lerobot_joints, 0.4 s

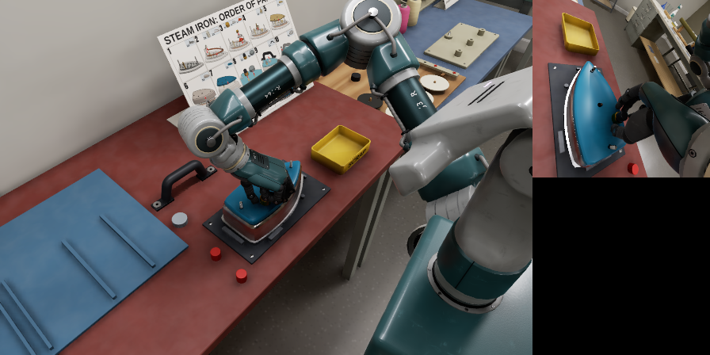R joints 122 29 -122 105 -51 104 23, 406 -131 93, -1 0 -100, -77 -64 0, 29, tips 15 25 124, 24 69 125, 6 68 125, -10 41 66, -22 39 59. Torso joints 555. Base. Camera 113 308 707, 38 -57 -72, -83 -56 0
{"j1.pos": 122.5, "j2.pos": 28.7, "j3.pos": -122.1, "j4.pos": 105.1, "j5.pos": -50.6, "j6.pos": 104.2, "j7.pos": 22.9, "grip.pos": 30, "thumb_x.pos": 14.9, "thumb_y.pos": 24.7, "thumb_z.pos": 124.2, "index_x.pos": 23.5, "index_y.pos": 69.0, "index_z.pos": 125.0, "middle_x.pos": 6.4, "middle_y.pos": 68.3, "middle_z.pos": 124.8, "ring_x.pos": -10.1, "ring_y.pos": 40.6, "ring_z.pos": 65.7, "little_x.pos": -21.6, "little_y.pos": 38.9, "little_z.pos": 59.3, "t1.pos": 555.4, "forward.pos": 0.0, "left.pos": 0.0, "turn_left.pos": 0.0}

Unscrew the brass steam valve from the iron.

{"j1.pos": 123.1, "j2.pos": 30.2, "j3.pos": -124.8, "j4.pos": 101.7, "j5.pos": -43.2, "j6.pos": 101.1, "j7.pos": 33.4, "grip.pos": 30, "thumb_x.pos": 15.2, "thumb_y.pos": 24.4, "thumb_z.pos": 124.2, "index_x.pos": 23.8, "index_y.pos": 69.4, "index_z.pos": 125.5, "middle_x.pos": 6.3, "middle_y.pos": 68.4, "middle_z.pos": 124.8, "ring_x.pos": -10.1, "ring_y.pos": 40.6, "ring_z.pos": 65.8, "little_x.pos": -21.4, "little_y.pos": 38.9, "little_z.pos": 59.3, "t1.pos": 554.6, "forward.pos": 0.0, "left.pos": 0.0, "turn_left.pos": 0.0}
